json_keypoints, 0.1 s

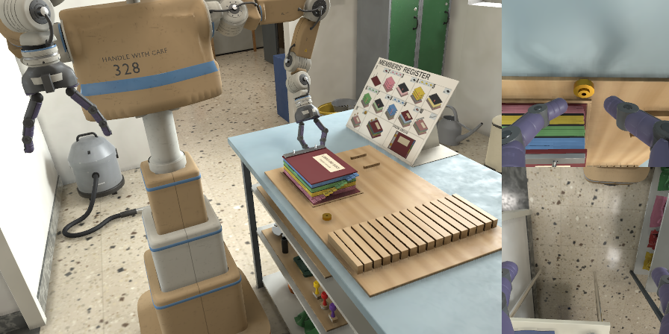R 470 -217 394, 0 0 -100, 0 100 0, 126, tips 0 -74 146, 0 74 147. L 118 510 51, 46 2 -89, -5 100 0, 35, tips 0 26 146, 0 -25 147. Base. Camera 1310 -108 679, -85 26 -46, 34 93 -10
{"right": {"points": [469.7, -216.4, 514.5, 469.5, -289.7, 394.6, 469.5, -143.6, 394.4], "thumb": [0.0, -74.4, 146.1], "index": [0.0, 73.6, 146.7]}, "left": {"points": [63.3, 507.4, 158.1, 116.8, 537.3, 51.4, 119.5, 482.6, 51.4], "thumb": [0.0, 26.2, 145.8], "index": [0.0, -25.3, 146.9]}, "base": [0.0, 0.0, 0.000]}

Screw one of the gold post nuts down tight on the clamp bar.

{"right": {"points": [469.5, -216.5, 514.5, 469.4, -289.8, 394.7, 469.3, -143.7, 394.4]}, "left": {"points": [68.2, 506.7, 148.7, 121.7, 536.7, 42.0, 124.4, 481.9, 42.0]}}
